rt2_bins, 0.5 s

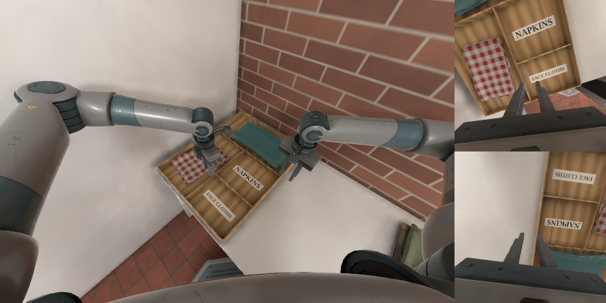R 452 -291 1002, 0 0 -100, 80 60 0, 34. L 519 23 992, 0 0 -100, -89 -46 0, 30. Base. Head -7 51. Camera 134 -9 1578, 63 -7 -78, -11 -99 0

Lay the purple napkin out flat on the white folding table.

0 128 128 128 128 128 128 188 128 128 128 128 128 128 195 82 95 70 128 128
